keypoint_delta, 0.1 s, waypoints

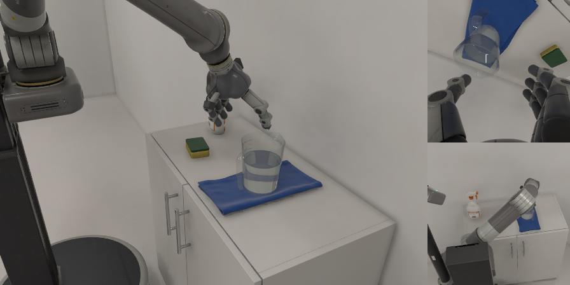R 79 363 875, 34 88 34, -78 7 62, 117, tips 0 -72 176, 30 69 178, 0 68 178, -30 69 178. Camera 573, 0 45 89, 100 0 0

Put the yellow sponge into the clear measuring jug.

R484495537472509535476508466t500507500i500486500m500485500r500486500
